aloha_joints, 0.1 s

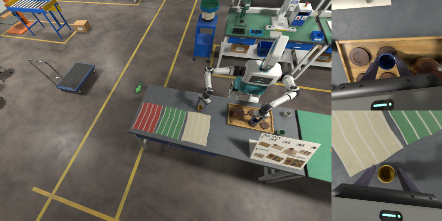R joints 100 78 -94 89 -104 82 -131, 506 -558 836, 29 -23 -93, -60 -80 1, 80. L joints 112 0 -115 55 -58 84 -125, 550 6 861, 0 0 -100, 10 -99 0, 56. Torso joints 206. Base. Camera 1430 -566 2284, -48 -21 -85, -28 96 -8
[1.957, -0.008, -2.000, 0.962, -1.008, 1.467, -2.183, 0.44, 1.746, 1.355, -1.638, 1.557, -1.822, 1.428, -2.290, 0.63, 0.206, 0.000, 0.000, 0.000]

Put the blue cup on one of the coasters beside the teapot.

[1.957, -0.006, -2.000, 0.965, -1.009, 1.465, -2.182, 0.31, 1.732, 1.359, -1.643, 1.560, -1.825, 1.408, -2.285, 0.63, 0.206, 0.000, 0.000, 0.000]
